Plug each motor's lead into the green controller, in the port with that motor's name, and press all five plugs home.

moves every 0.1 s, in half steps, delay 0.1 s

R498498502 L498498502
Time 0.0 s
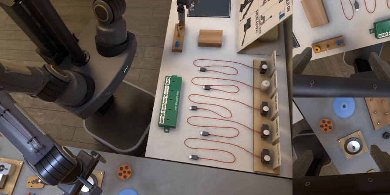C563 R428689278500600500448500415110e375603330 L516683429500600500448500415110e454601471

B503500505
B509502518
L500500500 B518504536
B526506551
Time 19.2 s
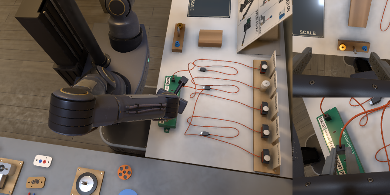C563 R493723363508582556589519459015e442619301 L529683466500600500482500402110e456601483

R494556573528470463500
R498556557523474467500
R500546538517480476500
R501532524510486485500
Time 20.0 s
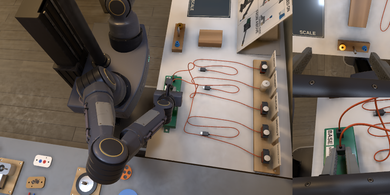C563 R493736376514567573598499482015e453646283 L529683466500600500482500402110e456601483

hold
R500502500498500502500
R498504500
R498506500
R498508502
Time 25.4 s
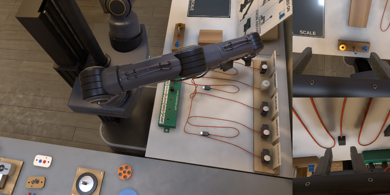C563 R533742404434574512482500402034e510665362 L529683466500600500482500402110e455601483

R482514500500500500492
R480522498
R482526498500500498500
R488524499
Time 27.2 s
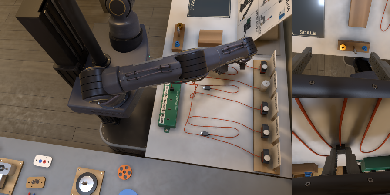C563 R529748404434575512482500402015e510666360 L529684466500600500482500402110e455601483

R498414498517480474500
R496394496523474467500
R496404498521474472500
R498432498514482480500
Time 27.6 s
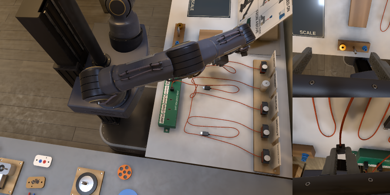C563 R529731404448584513499515401015e506649354 L529683466500600500482500402110e455601483

R498466498507490491500
R498488498
hold
hold
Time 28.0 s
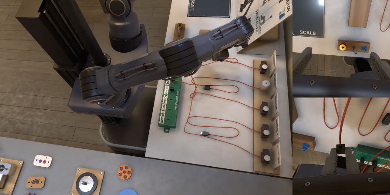C563 R529725404452587514506519402015e502641350 L529684466500600500482500402110e456601483

hold
hold
R498476498505494491500
R496448496510488483500
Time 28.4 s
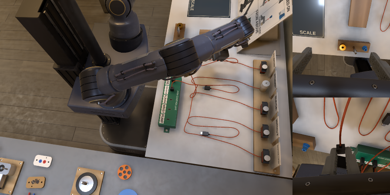C563 R529724404452587514506519402015e502641350 L529684466500600500482500402110e456601483

R489414489519480474500
R477400474523472469500
R460406450526468463500e412420409
R442426428526466461500
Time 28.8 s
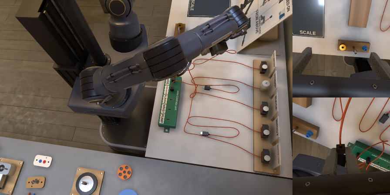C563 R526707401467593519527529408015e493629342 L529684466500600500482500402110e455601483

R428460413526468463500
R421482406526468463500
R421496404526468465500
R421500404524466465500
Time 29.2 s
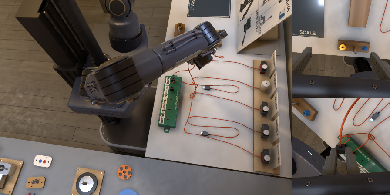C563 R509700381490594534559533426015e459612317 L529683466500600500482500402110e456601483

R426504412522468465500
R429508417523472467500
R434532427525470467500
R441564440524468465500
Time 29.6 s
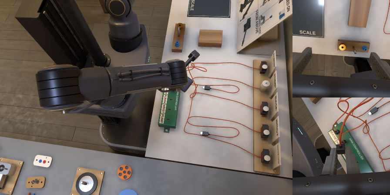C563 R497701365502589546577528443015e437607315 L529683466500600500482500402110e456601483

R458594464524466463500
R479610492524468461500
R493610513524470463500
R500598522521472468500
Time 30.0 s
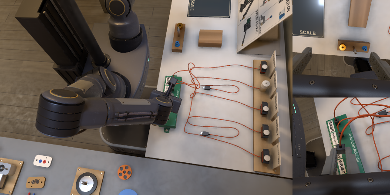C563 R490721360511577563593514466015e434615303 L529683466500600500482500402110e456601483

R502574520515478474500
R502552516510484481500
R501530508505492489500
R498512504
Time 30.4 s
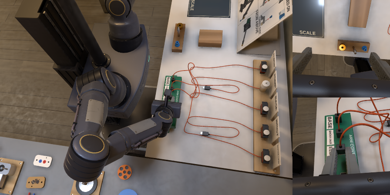C563 R490735364514567573598501481015e442639284 L529683466500600500482500402110e456601483

hold
hold
R498500502
R498502502
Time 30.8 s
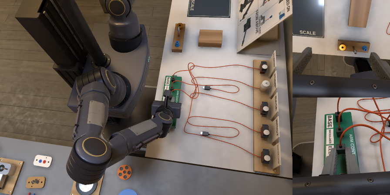C563 R490736364514567573598500481015e443641283 L529683466500600500482500402110e456601483

R498504502498500498500
R498506502
R498508502
R498512500
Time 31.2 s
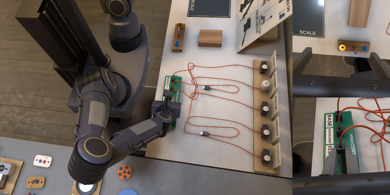C563 R490737364514568572598499481015e443642283 L529683466500600500482500402110e456601483

R498512500
hold
hold
hold
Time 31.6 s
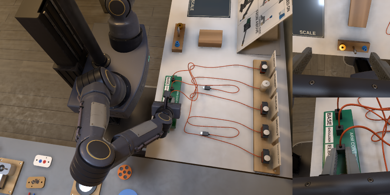C563 R490739364514567573598499481015e444644282 L529683466500600500482500402110e456601483

hold
R498508500
R498514500
R498514500
R498512500
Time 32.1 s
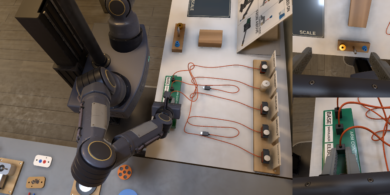C563 R490740364514567573598499481015e445645282 L529683466500600500482500402110e456601483

hold
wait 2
R498508500
R498504502496500502519
hold
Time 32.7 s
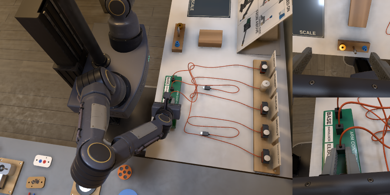C563 R490740364515566574598499481015e444646281 L529684466500600500482500402110e456601483

hold
hold
hold
hold
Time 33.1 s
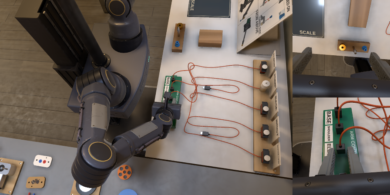C563 R490740364514567573598500481030e445645281 L529683466500600500482500402110e456602483

hold
hold
R495490492494504505500
R492480481489510513500
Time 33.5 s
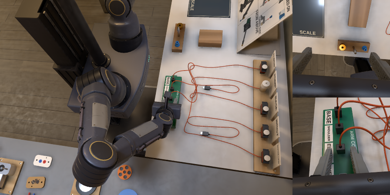C563 R490740364514567573598500481034e445645282 L529683466500600500482500402110e456601483

R493466469484520522500
R493456458481528530500
R501450452476530535500
R511448451474532539500
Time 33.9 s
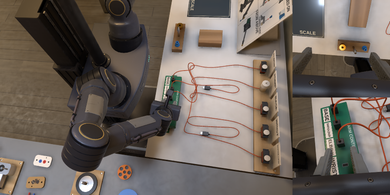C563 R489735359512576564594511469034e443629291 L529683466500600500482500402110e456601483

R529454457474532539500
R544462459474534539500
R554472460474534537500
R554482458474534537500
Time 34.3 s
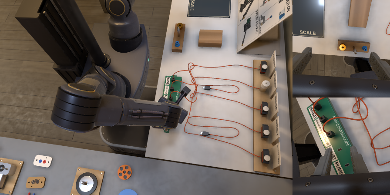C563 R495725349502588547579527445034e444614307 L529683466500600500482500402110e456601483

R556488458474534539500
R557490455474534539500
R556494458474534537500
R556498458474534537500
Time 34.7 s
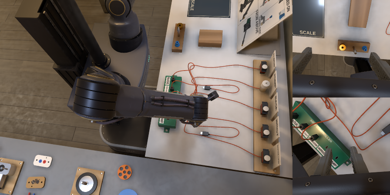C563 R506722340487594532554534423034e456615312 L529683466500600500482500402110e456601483

R556504460474532539500
R556510460474532539500
R550524464474532537500
R545536469472534537500
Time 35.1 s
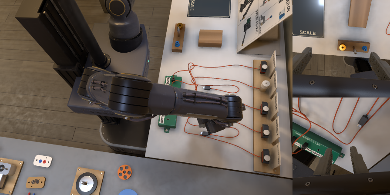C563 R518723332466592520525529408034e474623315 L529683466500600500482500402110e456601483

R538550476472534537500
R529558485474532537500
R515562492477528533500
R506554499481524528500
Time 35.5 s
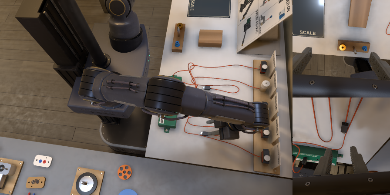C563 R527732326446583514496514401034e493640321 L529683466500600500482500402110e455601483

R502540502486518520500
R500526502489512513500
R498512498495506507500
R498504500
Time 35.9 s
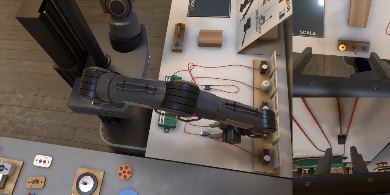C563 R528741326435575513481501402034e501653325 L529683466500600500482500402110e455601483

hold
hold
R490504501500500500493
R480512502500500500492
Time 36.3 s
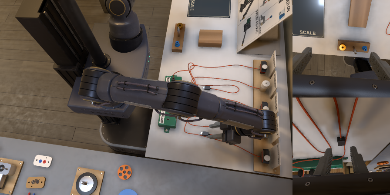C563 R528742326434574513481500402034e501655325 L529683466500600500482500402110e455601483

R476522503e494502487
R480526504
R486524504
R492516501
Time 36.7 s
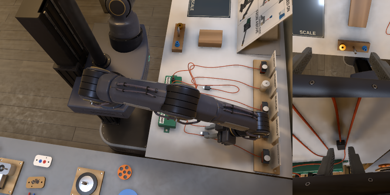C563 R524746327434574513481500402026e500655323 L529683466500600500482500402110e455601483

R496508500
hold
hold
R498498500500500498474
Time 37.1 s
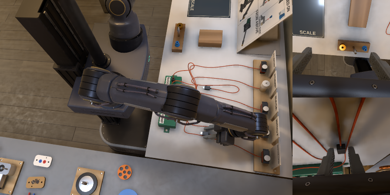C563 R524748327434574513480500402026e501656323 L529683466500600500482500402110e455601483

hold
hold
hold
hold
hold
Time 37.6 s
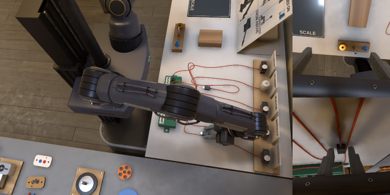C563 R523748327435575513480500402026e500655323 L529683466500600500482500402110e455601483

hold
hold
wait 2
R498488500504496496500
R498476500509490489500
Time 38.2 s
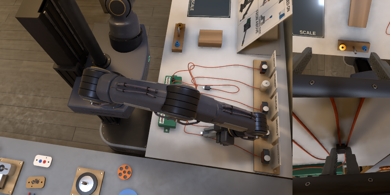C563 R523748327435575513481500402015e500654322 L529683466500600500482500402110e455601483

R498458498514482478500
R496444498519476472500
R494434499522472465500
R492434501524470465500
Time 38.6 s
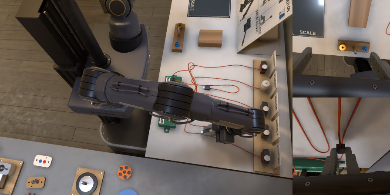C563 R523741327444582513493511401015e494644320 L529683466500600500482500402110e455601483

R488436503524470465500
R483442506521472470500
R481454506517480476500
R485470506512486483500
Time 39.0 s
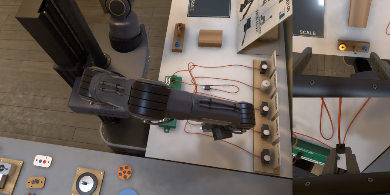C563 R521727328463591518520526406015e477627314 L529683466500600500482500402110e456601483

R490486505
hold
hold
hold
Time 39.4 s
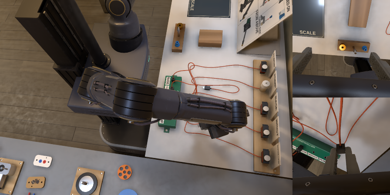C563 R519724329468593520526529408015e474625313 L529683466500600500482500402110e456601483

hold
R488490503505492491500
R475480509512484483500
R458472517521476472500
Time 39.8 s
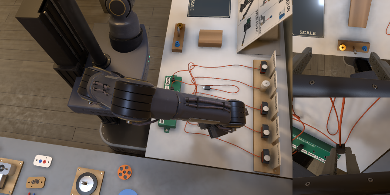C563 R518723329470593521530530409015e473624313 L529683466500600500482500402110e456601483

R442472524526470465500
R433482528528466461500
R429492530528464459500
R429500534529464457500
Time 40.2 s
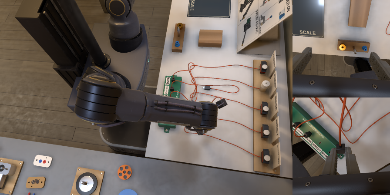C563 R506719334488594533556534425015e455616310 L529683466500600500482500402110e456601483

R431506536530464459500
R438518537528464459500
R444528542528464459500
R455540545530464459500
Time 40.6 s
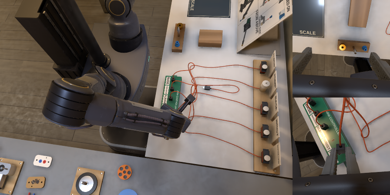C563 R493721341505586550582526448015e440612308 L529683466500600500482500402110e456601483

R467548546528464459500
R482550538526468461500
R491546531523472467500
R499538524517478474500
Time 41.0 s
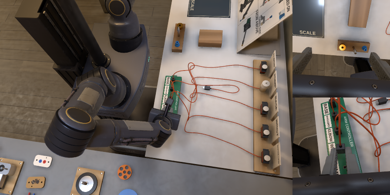C563 R488731350513572568596509473015e437623295 L529683466500600500482500402110e456601483

R500524516510486483500
R499512510
R498504504500498496500
hold
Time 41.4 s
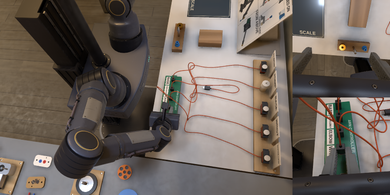C563 R488736353514566574598500481015e438635286 L529683466500600500482500402110e456601483

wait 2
R498498500
hold
R498502500
R500506502498498502500
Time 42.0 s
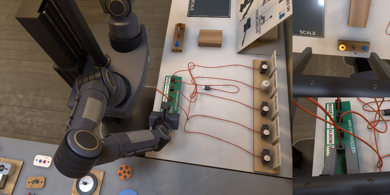C563 R488736353514566573598499482015e438635286 L529683466500600500482500402110e456601483

R500508502
R498510502
R498510500
R498510500
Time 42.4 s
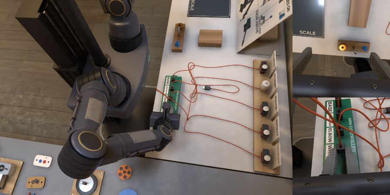C563 R488738353513567573598500483015e440636285 L529683466500600500482500402110e456601483

R500508500
hold
R498504500
hold
R498504500
R498508500
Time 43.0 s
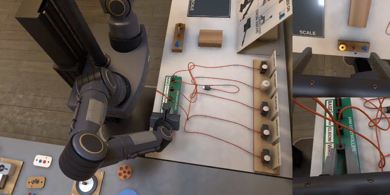C563 R488739353513567574598500483015e440638285 L529683466500600500482500402110e456601483

R498514500
R498514500
R498512500
hold
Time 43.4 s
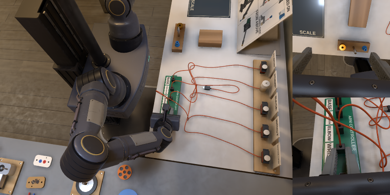C563 R488740353513566574598500483015e440639284 L529683466500600500482500402110e456601483

R498512500
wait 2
R498508500
R498504500494500501519
hold
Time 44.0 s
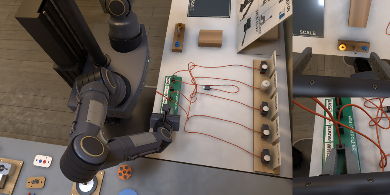C563 R488740353513566574598500483015e440639284 L529684466500600500482500402110e456601483

R498502500
hold
hold
hold
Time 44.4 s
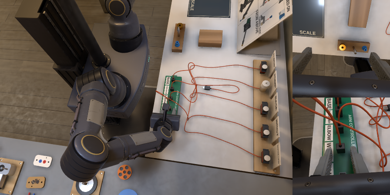C563 R488740353513567573598500483034e441639284 L529683466500600500482500402110e456602483

hold
hold
R497488488497506506500
R495472472491512513500
